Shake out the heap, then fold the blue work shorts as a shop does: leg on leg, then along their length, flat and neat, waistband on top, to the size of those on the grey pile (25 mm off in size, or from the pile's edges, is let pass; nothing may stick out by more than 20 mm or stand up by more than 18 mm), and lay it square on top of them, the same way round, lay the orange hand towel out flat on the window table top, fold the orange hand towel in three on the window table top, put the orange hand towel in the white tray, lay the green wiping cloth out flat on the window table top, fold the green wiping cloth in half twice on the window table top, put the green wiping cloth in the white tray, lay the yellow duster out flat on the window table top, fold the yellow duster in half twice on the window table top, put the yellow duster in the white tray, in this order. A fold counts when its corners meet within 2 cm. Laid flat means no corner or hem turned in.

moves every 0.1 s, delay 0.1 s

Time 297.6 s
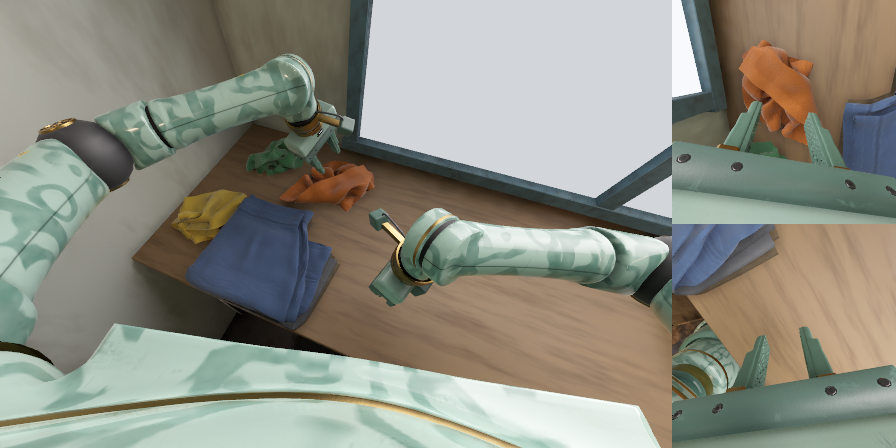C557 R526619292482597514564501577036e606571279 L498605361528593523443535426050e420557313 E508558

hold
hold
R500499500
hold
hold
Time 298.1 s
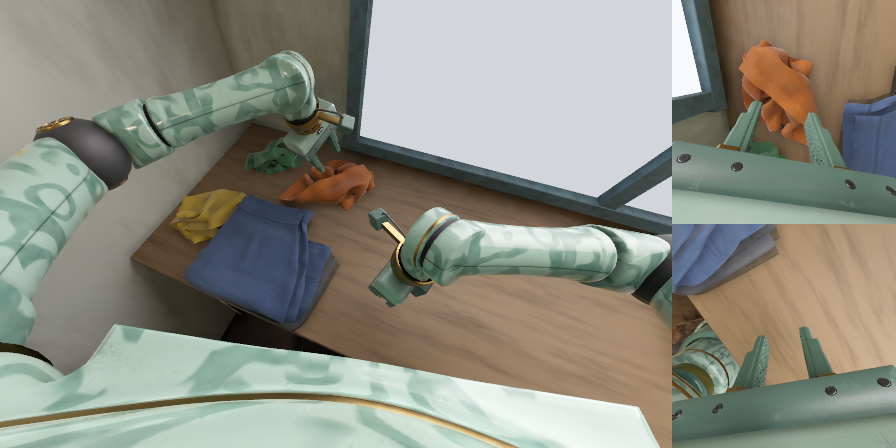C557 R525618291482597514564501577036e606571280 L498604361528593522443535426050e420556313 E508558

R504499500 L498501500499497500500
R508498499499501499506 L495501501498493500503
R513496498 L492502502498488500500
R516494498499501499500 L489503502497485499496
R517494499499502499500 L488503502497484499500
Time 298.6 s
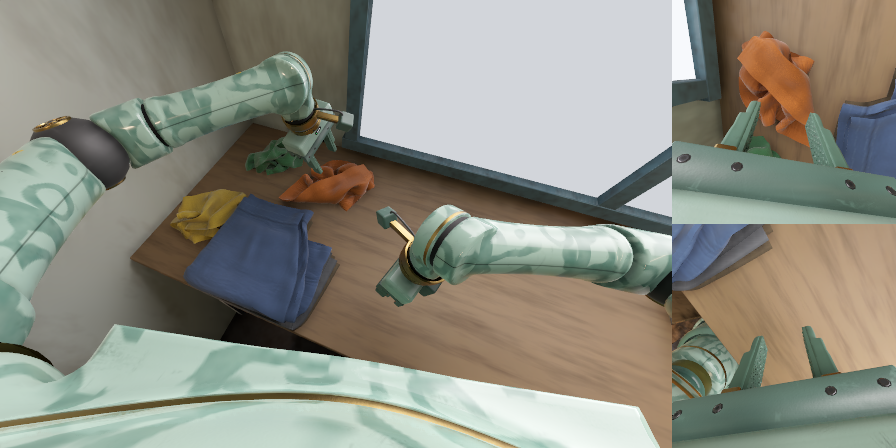C557 R529617291483598513565501576042e609569279 L495605362525594523453533418053e420556313 E508558

R516494499499502498500 L488504501497483500500
R516494499498502498500 L489504501496483500500
R516495498498501499504 L489504501496484499500
R516495498499501499500 L489504501496484499500
R517495499499502498500 L489504501497483499500
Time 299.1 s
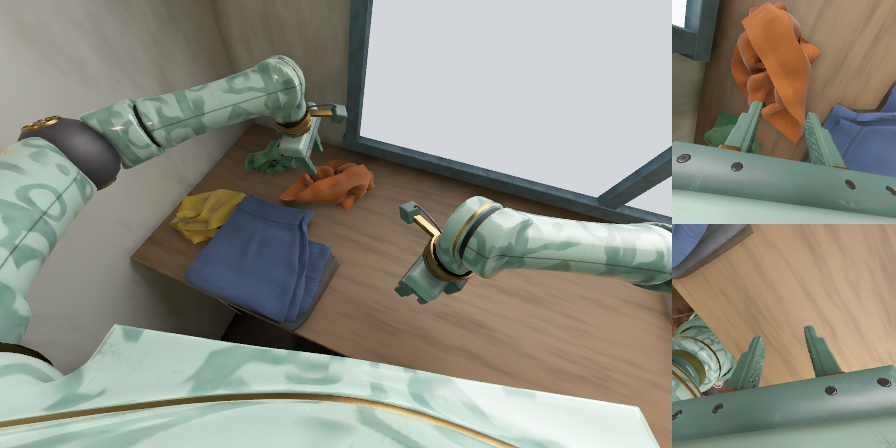C557 R538614291486598511567502574046e616564275 L489607362520595524480528406049e417556312 E508558

R517494498498502498500 L488503502497483500503
R517492497 L488503501496484500500
R517492497499501499500 L489503501496484499500
R517494497499502498505 L489504501497484499495
R517494497498502498500 L489504502497484500500
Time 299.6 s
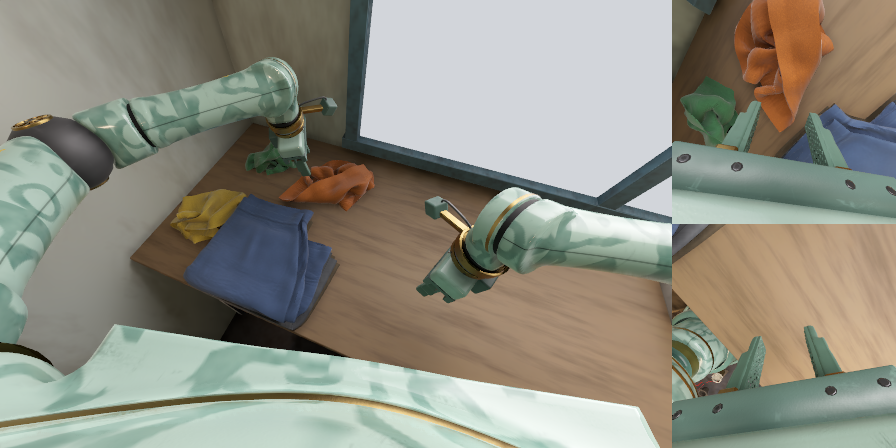C557 R547610290488599509569501572046e623559270 L483609363514596523511521403052e415555312 E508558

R517494498498502498500 L489504502496483500500
R517494498 L489504502496483499500
R517493498499502499500 L489504501496484499500
R517493498498502498500 L488504501497484500500
R517493498498502498505 L489504501497483500500
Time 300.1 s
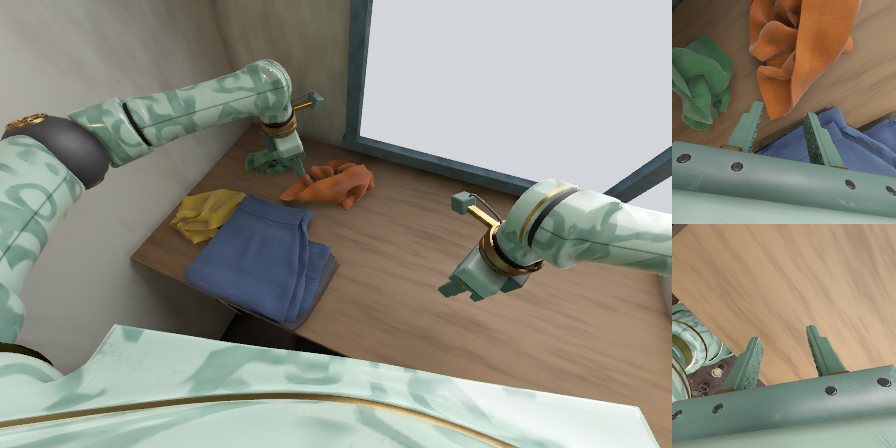C557 R557607289491599507572501570051e629554264 L477611364508598519540515410047e414554312 E508558

R517493499 L489504501496483499500
R517493499499501499500 L490503501496484499503
R517494498498502498500 L489503501497484500500
R517495498 L489503501497484500496
R517495499499502498500 L489503501496484499500
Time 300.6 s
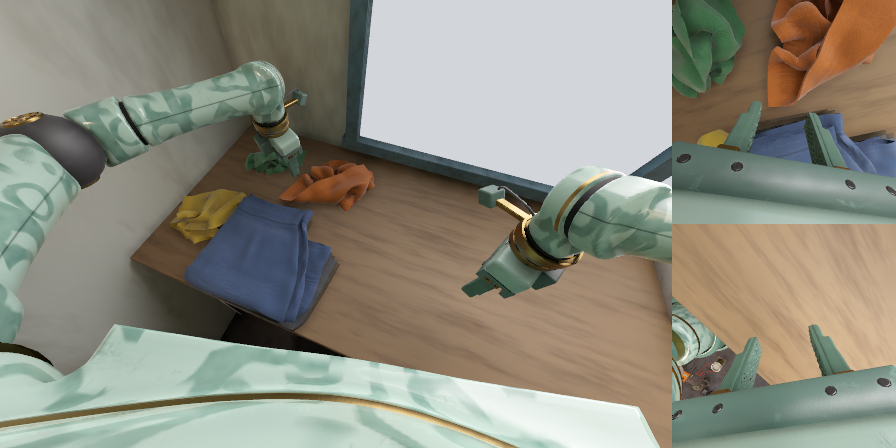C557 R566604288494600504574501567056e633549257 L471614365504599515566509426050e413554311 E508558

R516494499499502498505 L490503501496484499500
R516494498498501498500 L490503501497483500500
R517494497498501498503 L490503501497483500500
R516494497499502499500 L489503501496484499500
R515495498499502499500 L489503501496484499503
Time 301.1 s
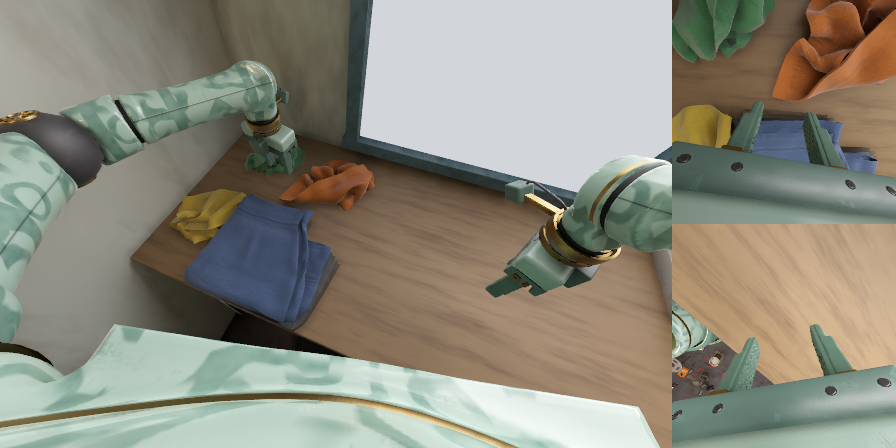C557 R575600287497600502576501565059e637545250 L466615366501600509586504449046e413553311 E508558

R513496499 L491503501498487500500
R510497500499501499500 L494502500499491500495
R505498499 L497500500499495500500
R501499499500500499504
hold
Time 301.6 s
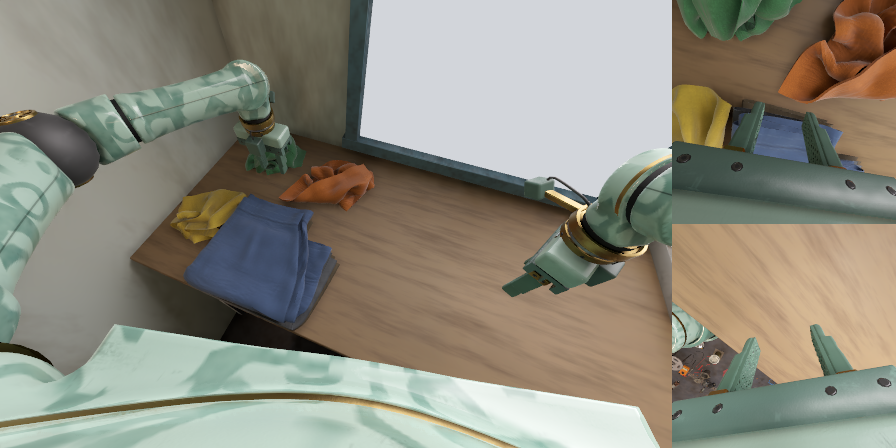C557 R580599287498600501577501564059e638543245 L463616366500600505594501465044e412553311 E508558

R500500500500500500497 L500500499
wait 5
R500500499
hold
hold
E501498
E507487
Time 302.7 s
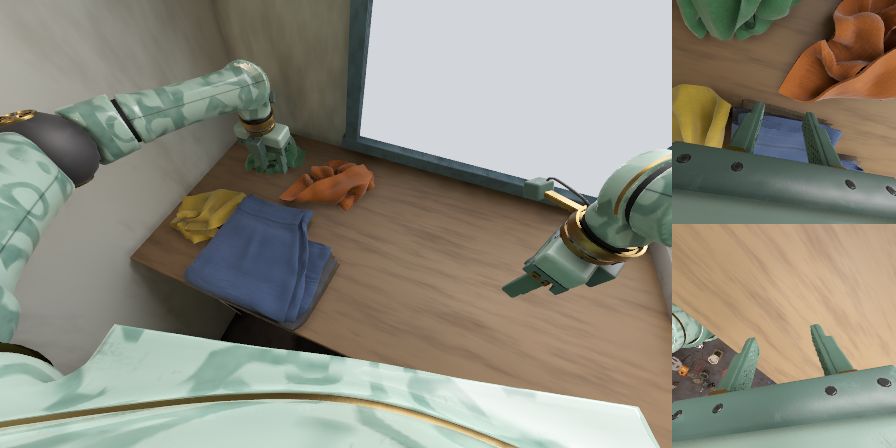C557 R580599287498600501577501564060e638543245 L463617366500600505594502465044e412553311 E508558

E514471
E518464
E514472
hold
hold
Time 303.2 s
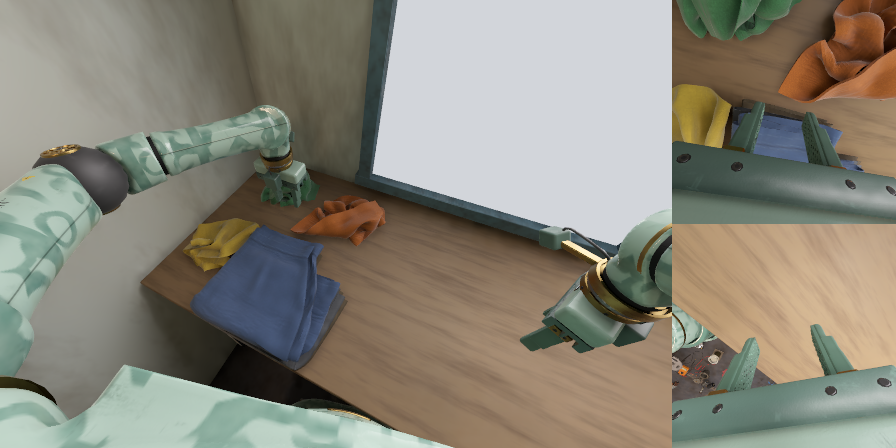C550 R583601280499600501581501559060e639545234 L471619366501600505591502459044e418555315 E512551

hold
hold
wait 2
L501507500500504500500
L502515500499508500503
L504525500498512501500
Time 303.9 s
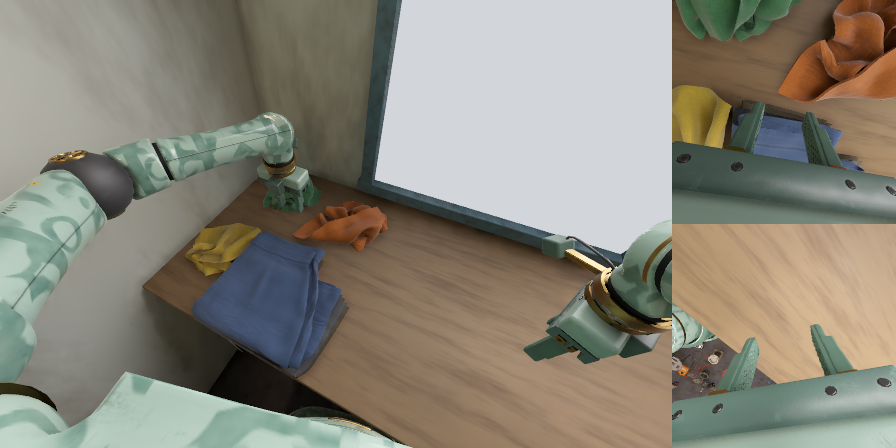C549 R583602279499600501581501558060e639545233 L472620366501600505590501457044e418556315 E512550

L506533501498515501495
L507536501498516501500
L506534500499515502500
L504528499500511501500
L502523499500506500500
